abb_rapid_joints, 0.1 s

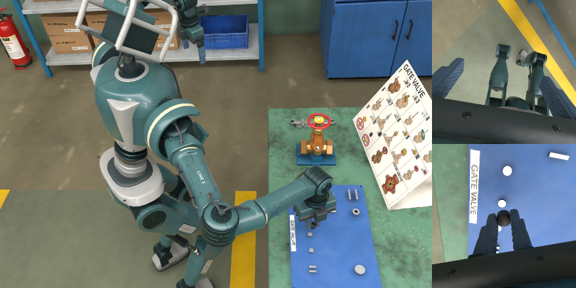R joints 99 105 -109 107 -95 81 -73, 286 -541 68, 0 0 -100, 97 -25 0, 19. L joints 111 48 -79 126 -63 102 -98, 313 161 287, 0 0 -100, 0 -100 0, 110. Torso joints 373. Base. Camera -250 -1054 1196, 31 62 -72, 84 -53 -9
T_ROB_R: MoveAbsJ [99.4,105.3,-108.9,106.8,-95.3,81.2,-73.4], vmax, fine, tool0;
T_ROB_R: g_MoveTo 19.1;
T_ROB_L: MoveAbsJ [110.6,48.1,-79.0,125.9,-62.9,102.4,-97.7], vmax, fine, tool0;
T_ROB_L: g_MoveTo 110.0;
Set_torso [372.7];
Set_base [0.0,0.0,0.0];

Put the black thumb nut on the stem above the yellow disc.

T_ROB_R: MoveAbsJ [99.5,99.7,-106.4,108.8,-93.8,83.8,-75.5], vmax, fine, tool0;
T_ROB_R: g_MoveTo 0.0;
Set_base [-0.2,-0.1,0.0];
